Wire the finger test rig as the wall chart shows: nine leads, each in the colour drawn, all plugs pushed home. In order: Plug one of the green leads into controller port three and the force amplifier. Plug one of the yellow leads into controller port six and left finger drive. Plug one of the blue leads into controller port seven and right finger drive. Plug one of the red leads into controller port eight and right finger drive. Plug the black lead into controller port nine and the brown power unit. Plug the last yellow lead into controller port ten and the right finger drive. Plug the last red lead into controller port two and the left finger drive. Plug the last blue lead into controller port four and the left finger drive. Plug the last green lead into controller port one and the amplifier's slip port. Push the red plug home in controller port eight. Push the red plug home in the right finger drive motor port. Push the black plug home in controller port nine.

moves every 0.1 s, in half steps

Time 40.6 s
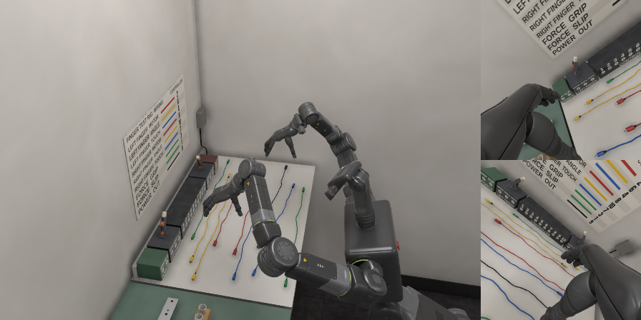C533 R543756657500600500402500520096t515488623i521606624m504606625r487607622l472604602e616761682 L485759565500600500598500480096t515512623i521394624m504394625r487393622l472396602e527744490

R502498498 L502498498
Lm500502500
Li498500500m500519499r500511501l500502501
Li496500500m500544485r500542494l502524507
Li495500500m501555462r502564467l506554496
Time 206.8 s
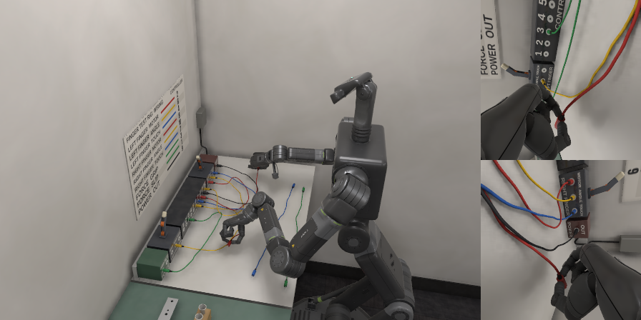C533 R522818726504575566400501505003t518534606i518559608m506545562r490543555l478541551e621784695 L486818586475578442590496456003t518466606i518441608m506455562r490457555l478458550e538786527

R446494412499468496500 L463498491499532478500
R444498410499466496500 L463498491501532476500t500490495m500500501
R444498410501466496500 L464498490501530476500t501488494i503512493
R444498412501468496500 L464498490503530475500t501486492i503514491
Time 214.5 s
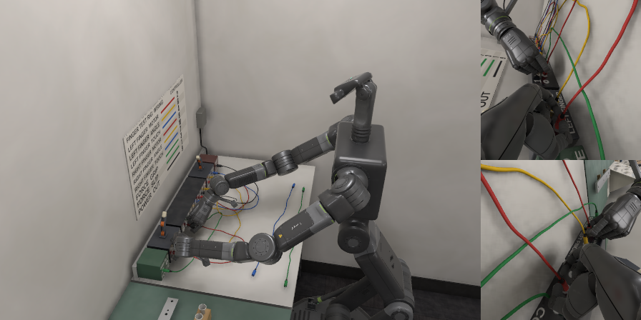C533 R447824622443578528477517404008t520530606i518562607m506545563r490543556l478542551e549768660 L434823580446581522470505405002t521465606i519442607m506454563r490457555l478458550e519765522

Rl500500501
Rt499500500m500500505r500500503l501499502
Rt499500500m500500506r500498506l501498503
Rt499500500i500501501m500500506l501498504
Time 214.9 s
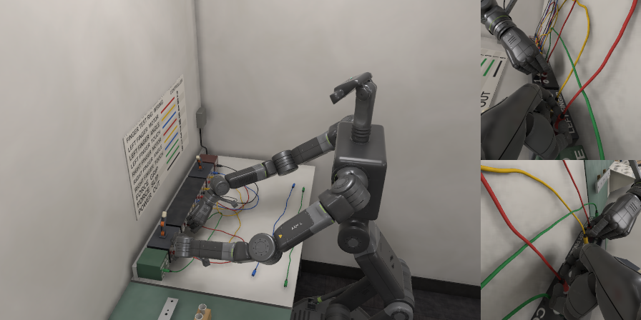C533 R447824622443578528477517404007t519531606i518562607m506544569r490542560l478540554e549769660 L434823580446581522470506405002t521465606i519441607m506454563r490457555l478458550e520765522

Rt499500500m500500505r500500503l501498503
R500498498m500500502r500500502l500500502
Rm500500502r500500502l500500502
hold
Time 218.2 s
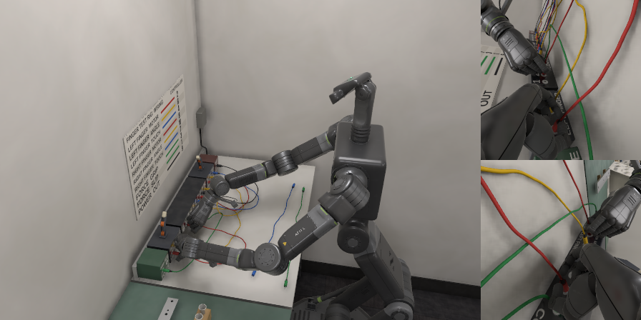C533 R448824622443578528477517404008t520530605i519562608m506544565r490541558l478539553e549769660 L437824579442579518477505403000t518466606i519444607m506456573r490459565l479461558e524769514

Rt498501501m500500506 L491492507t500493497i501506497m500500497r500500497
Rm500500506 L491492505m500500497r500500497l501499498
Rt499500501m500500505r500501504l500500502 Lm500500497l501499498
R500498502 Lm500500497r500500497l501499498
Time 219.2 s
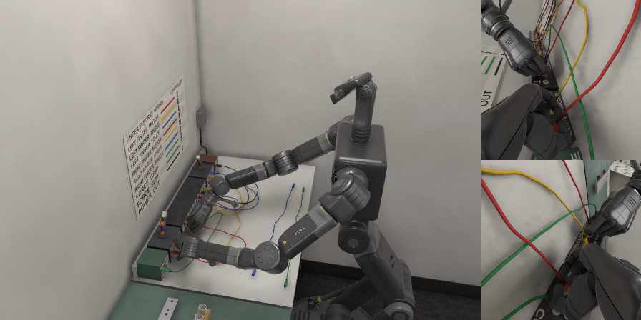C533 R448824622443578528477517404008t518531607i518563608m506544574r490540566l479539559e549769660 L437824580442579518476505403000t520464605i520446606m506456564r490459557l479459552e524769515

Rl500500501
hold
Lr499499499
hold
Lt498494497i500505498
R500494500 L489492505t498493497
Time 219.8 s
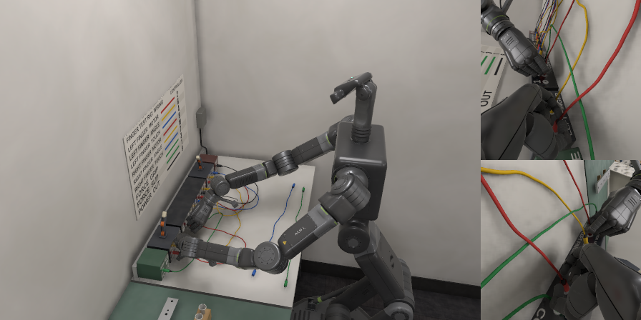C533 R448824622443578528477517404008t518531607i518563608m506544574r490540566l479539560e549769660 L437824580442579518476505403000t520464605i519446606m506455562r489457556l478458551e524769515

R500492500 L487492506t499493497
L483492506i501506498
L482492504
hold
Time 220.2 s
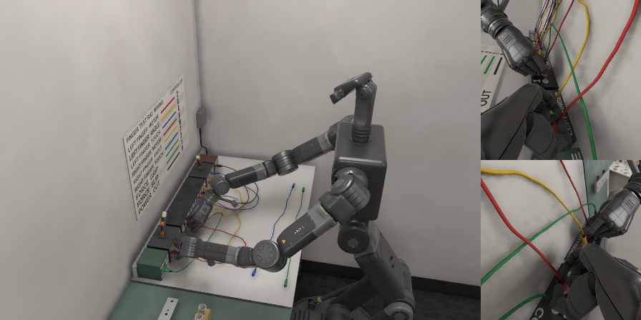C533 R448823622443578528477517404008t518531607i518563608m506544574r490540566l479539560e549769660 L436824580442579519476505403000t520464605i520447606m506455562r489457556l478458551e523768517

hold
R502498500t500503500i500497500
R504498499t500505500i500495500
hold
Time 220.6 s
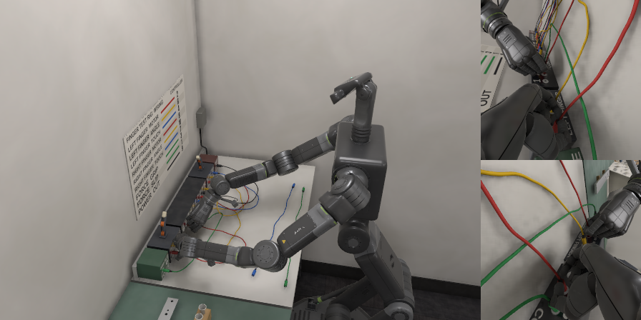C533 R448823622443578528477517404003t518534607i518560608m507544574r490540566l479539560e549769660 L436824580442579519476505403000t520464605i520447606m506455562r489457556l478458551e523768517

Ri501495500
Ri501495500
Rt500501500i501495500
R496500502t499502500i500495500
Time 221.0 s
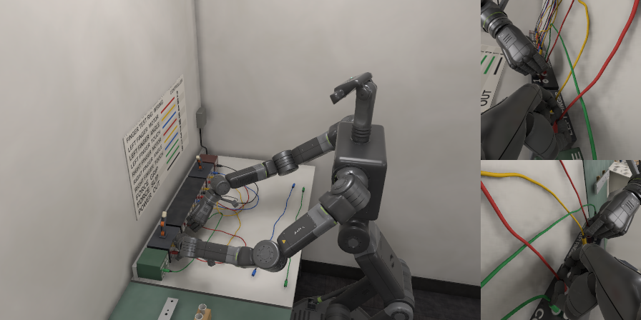C533 R448823622443578528477517404000t518536607i519555608m507544574r490540566l479539560e549769660 L436824580442579519476505403000t520464605i520447606m506455562r489457556l478458551e523768517

R493500505t499503500i500496500
R491498505t499500499i500498499
R487496508t500503497i501497497m500500498r500500498l500500498
Rt500506496i501495496m500500497r500500497
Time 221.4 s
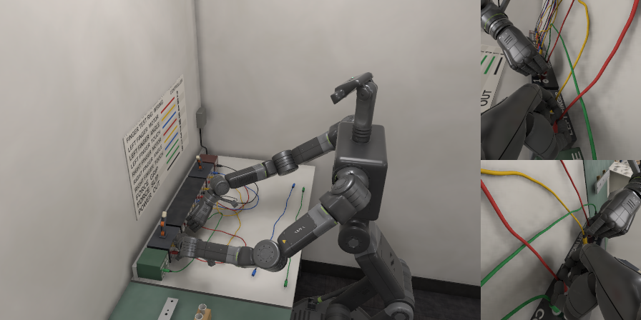C533 R448823622444578528477517404000t519535606i519553607m507544573r490540565l479539559e548768659 L436824580442579519476505403000t520464605i520447606m506455562r489457556l478458551e523768517

Rt499506497m500500497l501500497
Rm500500497r500500497
Rm500500497r500500497l501501497
hold
R491496505t499508497i501494498m500500497r499500497l500500498
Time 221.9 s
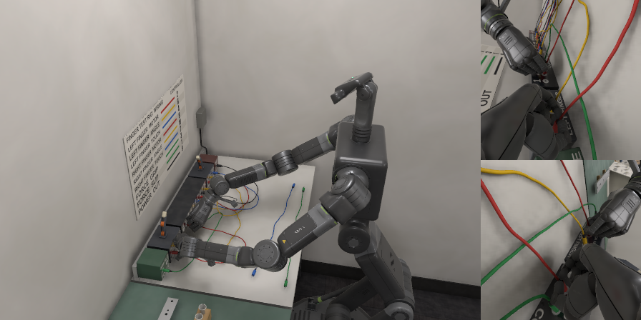C533 R447823622444578528477517404000t519535606i519553607m507544569r491540561l479540555e548768659 L436824580442579519476505403000t520464605i520447606m506455562r489457556l478458551e523768517

R487494506m500500497l500500498
R485494506t499508496m500500497r500501497l500500498
R481494508m500500497l500501498
R479494511t498508496r500501498l500501498
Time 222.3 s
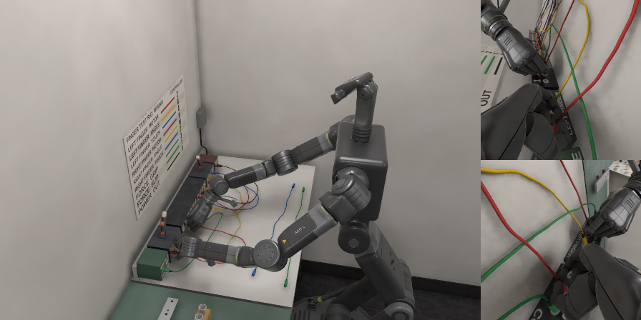C533 R447823622444578528477518404000t520535606i519553607m507544565r490541558l479540553e548767658 L436824580442579518476505403000t520464605i520447606m506455562r489457556l478458551e523768517

Rm500501498r499501498
R485494510
hold
hold
R491494509t499506497i501495498r500501500 L490492503e496492497
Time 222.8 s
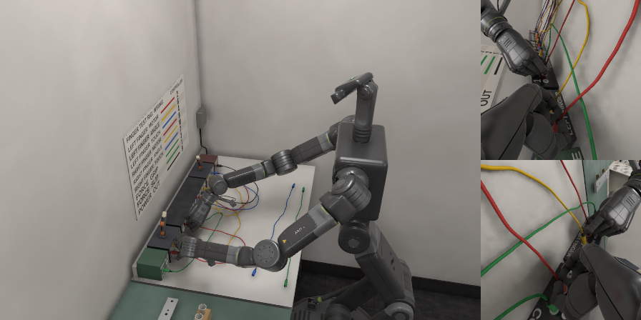C533 R446823622444578528477517404000t520535606i519553607m507545563r490542556l478541551e547767658 L436824580442579519476505403000t520464606i520447606m506455562r489457556l478458551e523768517

R495496507t499502499i500498499 L496492502t498496498i500502499m500500503r500501502l500500501
R502496504t500499500i500501500r500499500 L502494500t498501501i499496501m500501506r500501504l501502505
R510496501t500498500r500499500 L510496499t498505502i499491501m500503509r501502508
R516488500t500497500i500503500 L512492500t498506502i498491501m500501508l501502506
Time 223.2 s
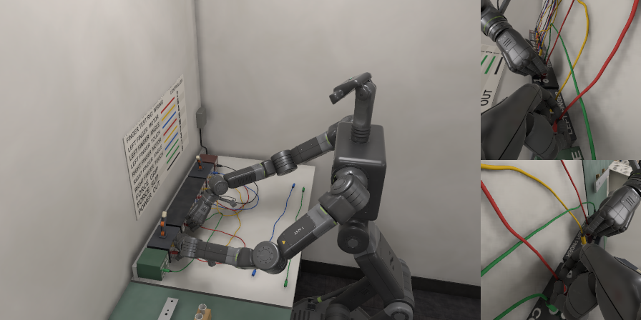C533 R446823622443578528477517404000t520534606i519554607m507545563r490541556l478541551e548768659 L436824580441579518477505403000t519465606i519443607m506457568r490459561l479460555e523768515

R522478499500502500500t500497500 L516486500t498505500r500501505
R541460507500508502500t499496500i499507500m500499504r500500503l500500502 L524470495500498500500t499502499m500499503l500500503
R561452518500516502500t499499500i499507501m500498507r500499503l500499503 L535458491500494500500t500500499r500500502
R581460538498524502500t498500500m500498507r500499507l501497504 L551456489500484500500i500501500r500500501
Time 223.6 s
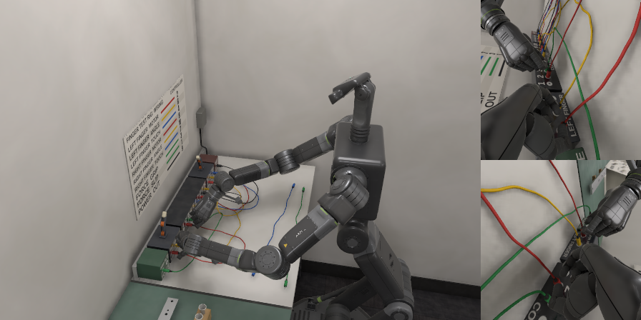C533 R453817623444577531472517406007t519530606i518560607m507543567r490541558l478541553e553771667 L440819579441579517478505403007t517469606i518436608m506457574r490460566l479461559e526768508

R591478553499532504500m499500506l501499505 L563466488498476500500
R595494562499538504500m499501504 L567482487498470500500
R593502565499540504500m500501503r500500502l500500503 L565494488500468500500
R591506567499540504500r500500502l500500502 L563502490500466500500
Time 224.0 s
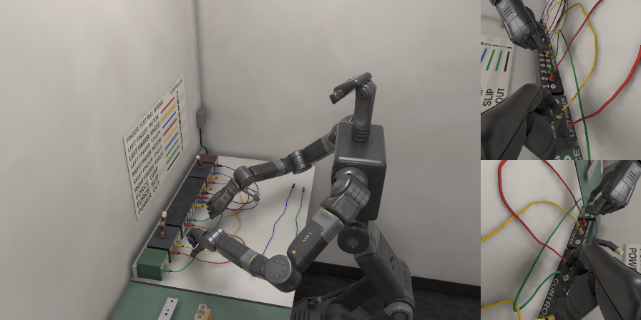C533 R472814635451576542450515415007t518531606i518563607m506543573r490540564l479539558e569780679 L452815575439579505497504400006t517469606i518437608m506457574r490460566l479461559e533767494

R589508567499540504500r500500502 L559504488500464500500
R589508567499540504500m500500501 L557504489500464500500
R589508567501540504500 L557504487498464500500
R591506567501540504500 L557504487498464502500
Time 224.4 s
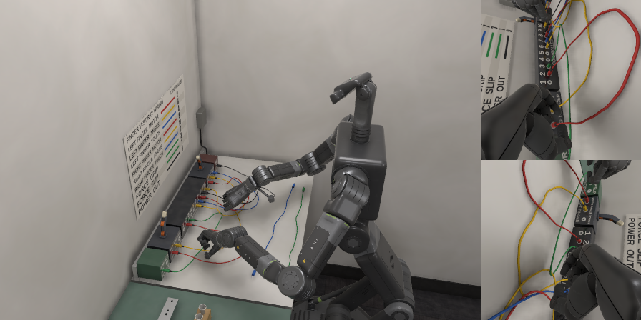C533 R490816648461575553429512431007t518531606i518563607m506543574r490540566l478539559e587786685 L464816573439579490521504402006t517469606i518437608m506457574r490460566l479461559e544775492

R591506567501540504500 L557504487498464502500
R589508567499540504500 L559504486498464500500
R589508567499540504500 L557504487496464501500e550538516
R589508567501540504500 L557506487496464501500e551536520
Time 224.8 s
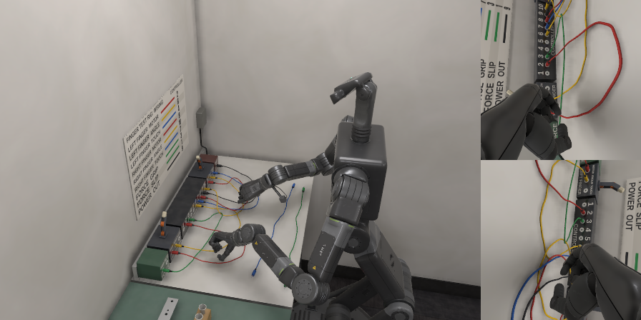C533 R508817662474575561413508452007t518531606i518563607m506543574r490540566l478539559e604788689 L476817569443578475544503410006t517469606i518437608m506457574r490460566l479461559e555784494

R589508567501540504500 L557506487498464500500e551538524
R587508567501540504500 L557506485498464500500
R587508567501540504500e575484517 L555506485498466500500
R589508567501540504500 L555506487496466501500
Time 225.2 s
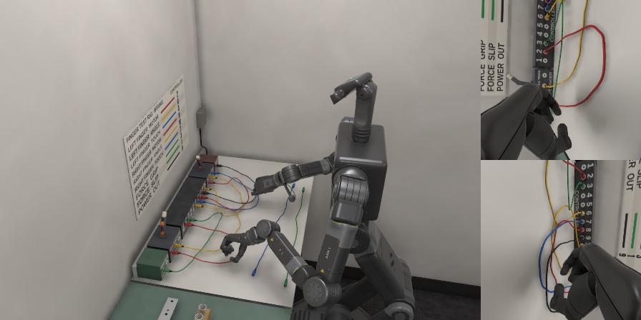C533 R526818675488575565403505477007t518531606i518563607m506543574r490540566l478539559e620786692 L487818566451578462564503424006t517469606i518437608m506457574r490460566l479461559e565791499

R587508565498538502500 L553506487496466501500
R585508566498538502500 L555508487498466500500
R585506568499540504500 L555508485498464500500
R587506567501540504500 L555506485498464500500
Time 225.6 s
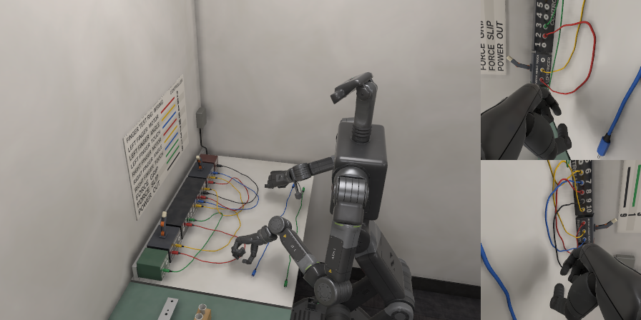C533 R544820689504576565400502504007t518531606i518563607m506543574r490540566l478539559e635780695 L499820562461577450581503441006t517469606i518437608m506457574r490460566l479461559e576796505

R587506565501538504500 L553506485498466500500
R581508564500538502500 L549506488498468500500
R574506559500534502500 L541506489498472498500
R552504542500524502500e533472506 L527504492498480498500
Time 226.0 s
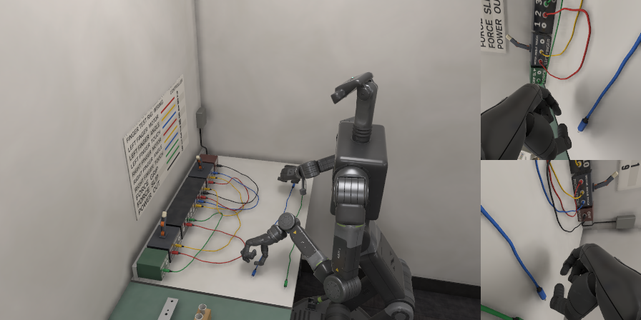C533 R562821701518577562404499529007t518531606i518563607m506543574r490540566l478539559e648773696 L510821559473577442592503460006t517469606i518437608m506457574r490460566l479461559e584799512

R529500522500514500500e519482506 L513502494498490500500
R509500509e504494501 L504502498498496500500
Re502498500
R498500498500502500500 L498500498
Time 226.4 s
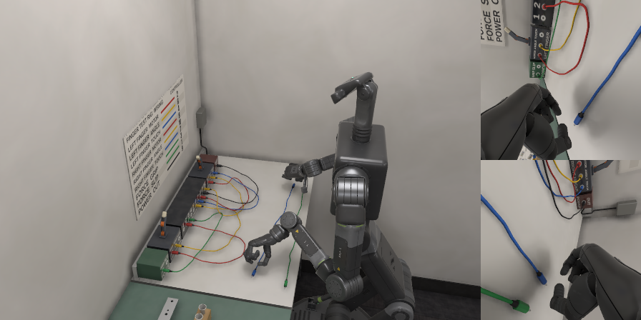C533 R566821705521577561406499535007t518531606i518563607m506543574r490540566l478539559e650770697 L512821559476576440594502465006t517469606i518437608m506457574r490460566l479461559e586799513

hold
hold
hold
hold
R496498497 L494502497
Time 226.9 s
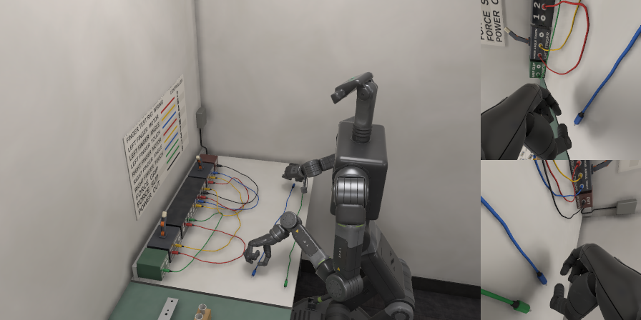C533 R566821705522577560407498535007t518531606i518563607m506543574r490540566l478539559e650770697 L512821559476576440594502465006t517469606i518437608m506457574r490460566l479461559e586799513

hold
R496498497 L494502497
hold
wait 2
R500512498 L500512498
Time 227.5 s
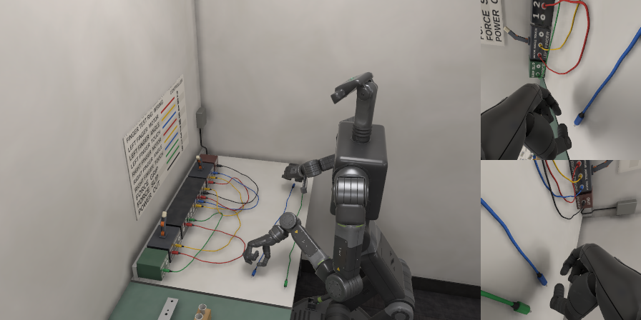C533 R566821704522577560407498535007t518531606i518563607m506543574r490540566l478539559e650771697 L511821558476576440594502465006t517469606i518437608m506457574r490460566l479461559e585799513

R500526498 L500526498
R502542498 L500542498
R500546500 L500548500
R500538500500502500500 L498538500
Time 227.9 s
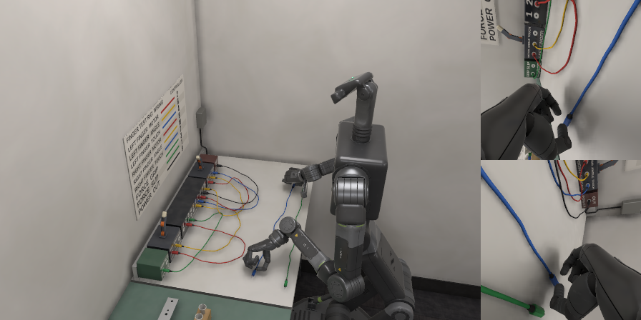C533 R566829704522577560407499536007t518531606i518563607m506543574r490540566l478539559e650773694 L511829558476576440594502465006t517469606i518437608m506457574r490460566l479461559e587799512

R498522500 L498522500e498498496
R498510498 L498508498
hold
Rt500500501
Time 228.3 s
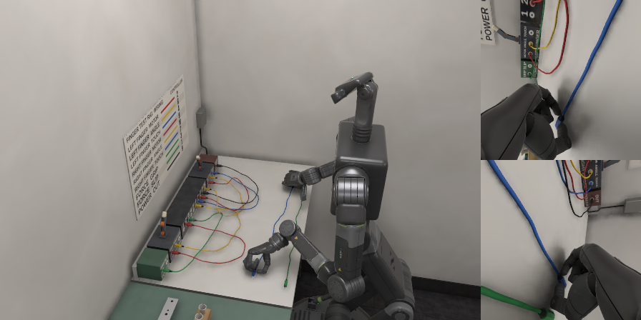C533 R566832704522577560407498536007t517531606i518562607m506543574r490540566l478539559e650775693 L511831558476576440594502465006t517468606i518437608m506457574r490460566l479461559e587799512

L498502498
hold
Rt501504501i500496501 Lt500496501i500505501
hold
Rt501504500i500496500 Li501505500
Ri501495500 Lt501498500i501506500
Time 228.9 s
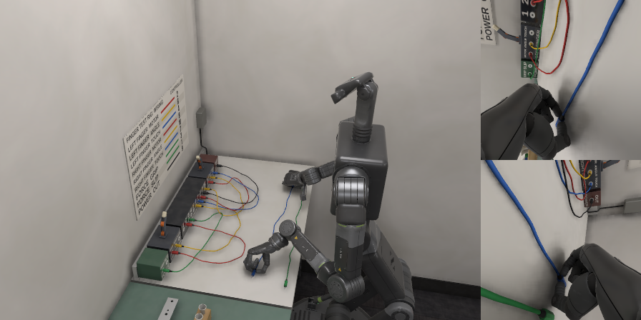C533 R566831704522577560407498536002t517535606i518560608m506543574r490540566l478539559e650775693 L511831559476576440594502465001t517465607i518441608m506457574r490460566l479461559e587799512

Rt501497500i501495500 Lt501499498i501504498
Rt501504497i501493497m500500499r500500499l500500499 Lt502491494i502511494m500500498r500500498l500500498
Rt502513492i503488492m500500497r500500497l500500497 Lt502483489i503516488m500500497r500500497
Rt503521488i504484488l501500497 Lt503481488i504518487m500500497l501500497
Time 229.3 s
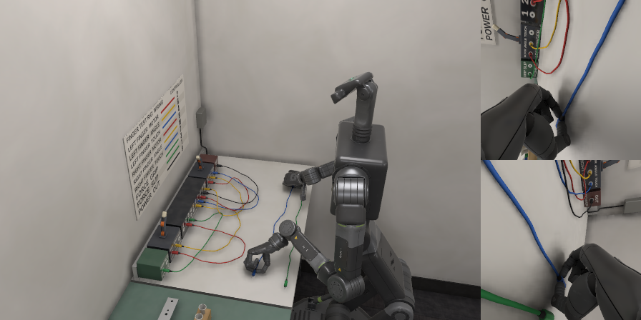C533 R566831705522577560407498536001t518534606i521557607m506543573r490540565l478539558e650775693 L511831558476576440594502465001t518465606i519442608m507457572r490460564l478461558e587799512

Rm500500497r500500497 Lt503479488i504520487m500500497r500500497
Rt503520488i499483489m500500497r500500497l501501498 Lm500500497r500500497l501499498
Rm500500497l501501498 Lm500500497l501500498
R500502500m500500497r500500497l500500498 Lt503479487m500500497r500500497l500500498
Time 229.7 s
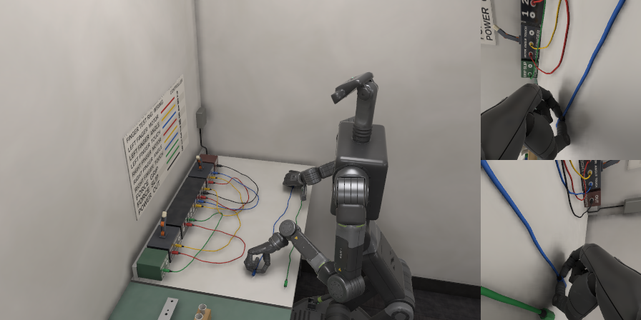C533 R566831704522577560407498536001t516535606i518557607m507544569r490540561l479540555e650775693 L511831559476576440594502465000t518465606i519443608m507457568r490460561l479460555e587799512

R500500500m500500497r500501497l500500498 L500502498
R500494500 L500500498m500500497r500499497l500500498
R500482500t504521486m500500497r500501498l500501498 L498492498
R498464498502498500500t504519487i504483489m500500497r500501498l500501498e498484518 L498482498
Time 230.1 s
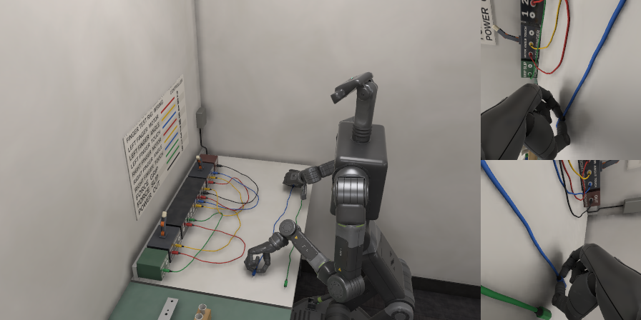C533 R566829704522577560407498536001t517535607i518557608m507544565r490541558l479541552e650774693 L511830558476576440594502465000t518465607i519443609m507457565r490459558l479460553e587799512

R487450492500494500500t503515490i503487492r500501498 L496470501t502483490i503517489m500499498r500499498l500499498
R471442481500488500500t502511494i502491495m500501497r500501498l500501498 L492460503500504500500t501488493i502513492m500499497
R452448470498480498500t502510494i502492495m500501498 L481456508500510498500t501491495i502510494m500499498
R436462460495472495500t501510494m500501499r499501499 L470458516500518498500m500499499r499499499l500499499
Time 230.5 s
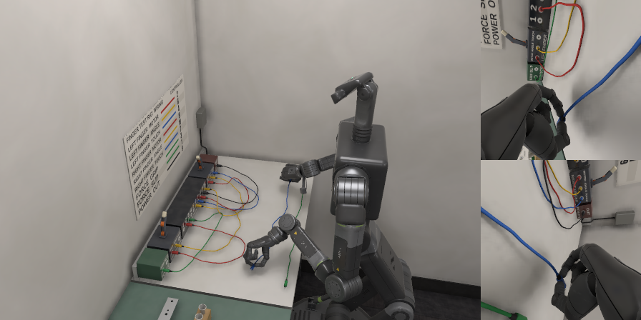C533 R560819700516577561404499526001t518535606i519557608m507545562r490542556l478542550e647772697 L509823560474576441592501461000t517465606i521443609m507456562r490458556l478459551e585799512

R428476455493468491500 L462466521498524498500
R426488455491468489500t501511494i501491495 L457476526498528498500
R425496453490468487500t502510495r500501500 L455484526498530498500
R425498453488468485500t502512493i502490494 L455492526500530498500
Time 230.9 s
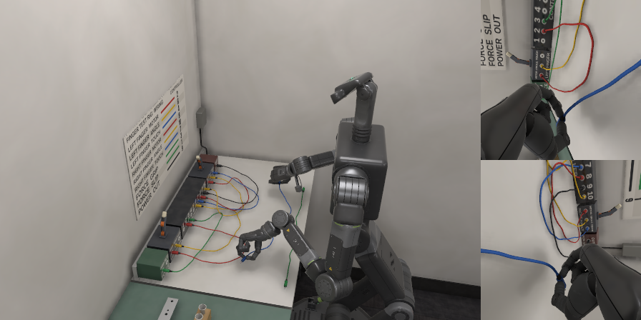C533 R545818691509580560400508504002t518535606i519557608m507545562r490543555l478542550e635777699 L501818565463576446583500444001t517465606i521443609m507455562r490458556l478459551e577798512

R426498455486468484500t502514492i502488493l500500501 L455498526500530498500t502490495i500510493r500499500
R426498455484468484500t502516490i502486492 L455500526498530498500
R424498455484468484500t502517490i500484490 L453500526498532496500t503488494i501511492
R424498455482468486500t504518488i500482487 L453500526499532496500t502486492i502513491
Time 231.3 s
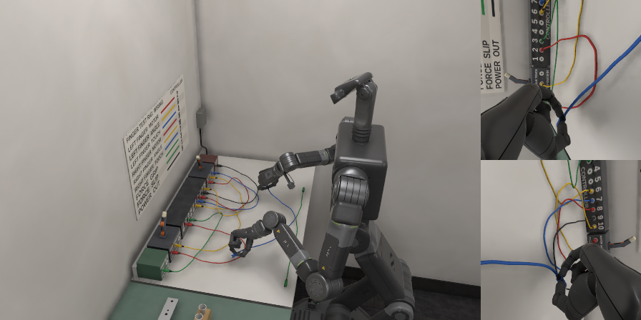C533 R530818682506584553404519481001t517536606i519558609m507545562r490543556l478542551e620781698 L491818571454576453569497428000t518465606i522443608m507455562r490457556l478459551e568796510

R426496457483470490500t504520487 L453500526500532498500t502488494i501511493e449480482
R426496457483470494500 L455500526500530498500t502487493i499513491
R428498455483470496500 L457500524500530498500t502485491i499515489
R428498457484470500500 L455498526500530498500t503483490i498517488
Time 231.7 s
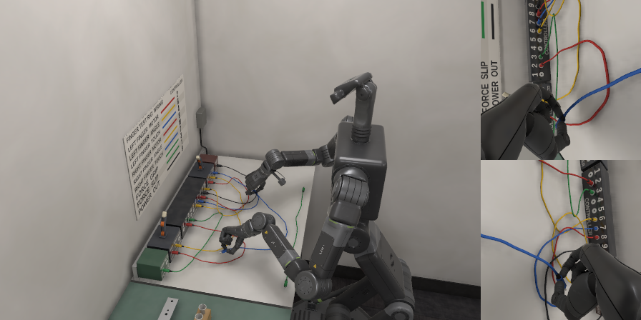C533 R515818673500590544411520460000t518536606i518557608m507545562r490543556l478542551e605782697 L482818577446576463552495415001t518465607i519443608m507455562r490457556l478459551e558792507

R430498457485472506500 L455500526498530498500t504480487i503518487
R430498457485472512500 L455500528498532498500t504479486i504519486
R430498457486470516500 L457500526500532498500
R432498456488470520500 L455498524500532498500
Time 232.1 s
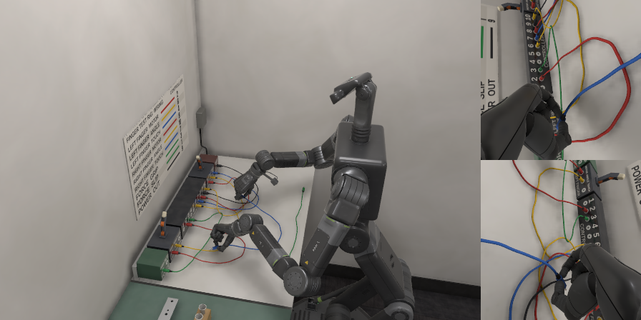C533 R502818665488593535418511443000t518536606i518557608m507545562r490543556l478542551e596783694 L474818582441576472535493407001t519466607i519444608m507455562r490457556l478459551e549787506

R432498456491470521500 L455498526499530496500
R432500456493470525500 L455496526500530498500
R432498458493470527500 L457498526500530498500
R434500458496468529500 L457498524498530498500
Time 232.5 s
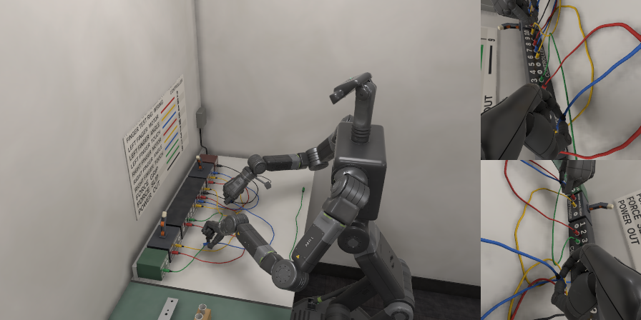C533 R486818655465590524434494426000t518536606i518557608m507545562r490543556l478542551e589783691 L463819588438577486513492401001t520466607i519444608m507455562r490457556l478459551e539781507

R434500456496468529500 L457498526498530498500
R432500456498468529500 L455498526500532498500
R432500456497468525500 L455498526500532498500t501478485i504518488
R432500458499466522500 L453500526500530498500
